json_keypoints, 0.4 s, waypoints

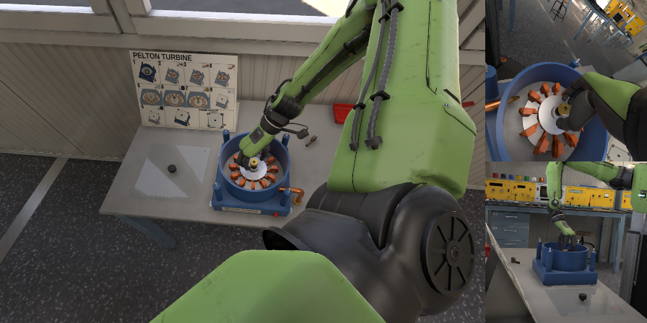R 372 -295 137, 4 -8 -100, 15 99 -7, 39, tips 15 20 124, 24 74 125, 6 74 125, -10 40 66. Base. Head -37 57. Camera 105 -43 706, 43 -33 -84, -61 -80 0
{"arm": {"points": [367.8, -285.0, 256.6, 367.8, -324.0, 139.3, 376.8, -265.5, 134.8], "thumb": [15.3, 19.5, 124.1], "index": [23.7, 74.1, 125.3], "middle": [5.9, 73.7, 125.4], "ring": [-10.0, 39.9, 65.6]}, "base": [0.0, 0.0, 0.000], "head": [-0.651, 1.001]}

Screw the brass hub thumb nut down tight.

{"arm": {"points": [366.1, -282.0, 255.9, 376.9, -322.5, 139.6, 366.9, -264.4, 133.5], "thumb": [14.9, 19.9, 124.1], "index": [23.6, 74.4, 125.2], "middle": [5.8, 73.8, 125.4], "ring": [-9.9, 39.9, 65.7]}, "base": [0.1, 0.0, 0.000]}
